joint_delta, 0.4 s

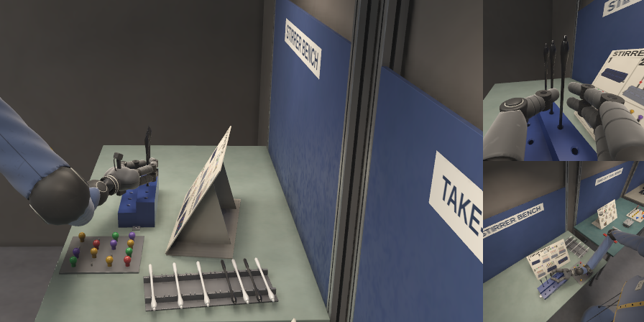R joints 45 43 -103 110 44 -9 135, 701 24 160, 73 68 0, 68 -73 0, 14, tips 0 -19 176, 15 17 178, -15 17 178. Torso joints 911. Base. Camera 268 -1819 866, 36 87 -34, 93 -37 3

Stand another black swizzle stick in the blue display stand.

R508540475536504496453495t500504499i500497499m500497499 B500500500
